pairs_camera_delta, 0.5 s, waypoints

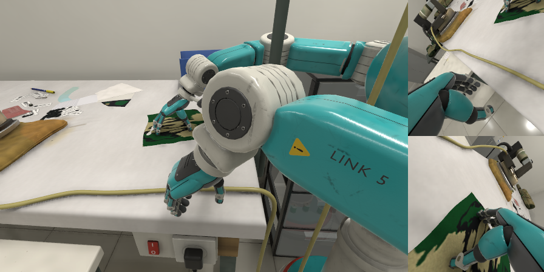R -77 -13 542, 3 87 49, -99 11 -13, 63, tips 10 -10 80, 14 71 81, 3 72 81, -9 72 79, -18 71 66. L -3 81 281, 23 75 62, 95 -5 -31, 34, tips 10 -9 82, 14 -52 83, 3 -53 83, -8 -54 80, -19 -54 72. Camera 1058, -3 -85 -52

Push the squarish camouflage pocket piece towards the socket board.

R: position x=-9 y=+29 z=-44 rotation rx=+0.0 ry=+0.0 rz=-0.4 thumb thumb_x=+0 thumb_y=-1 thumb_z=+0 middle middle_x=+2 middle_y=-1 middle_z=+1 little little_x=+0 little_y=+0 little_z=+0 | L: position x=+0 y=+0 z=+0 grip=+1 thumb thumb_x=+0 thumb_y=+0 thumb_z=+0 index index_x=+0 index_y=+0 index_z=+0 middle middle_x=+0 middle_y=+0 middle_z=+0 ring ring_x=+0 ring_y=+0 ring_z=+0
